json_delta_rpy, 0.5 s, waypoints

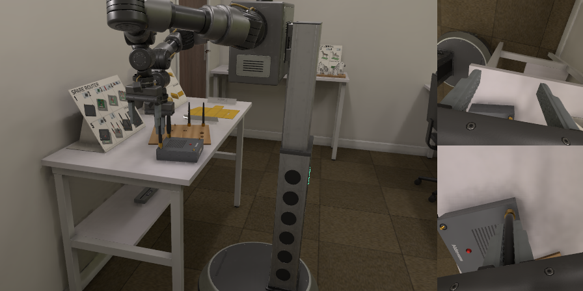R 425 113 125, 0 0 -100, 99 16 0, 11. L 370 349 236, 0 0 -100, 100 0 0, 80. Base. Camera -197 1456 596, 25 -91 -34, -96 -28 2

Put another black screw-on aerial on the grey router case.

{"right": {"position": {"x": -0.1, "y": -0.1, "z": -6.0}, "rotation": {"roll": 0.0, "pitch": 0.0, "yaw": -7.0}, "grip": 0.00}}
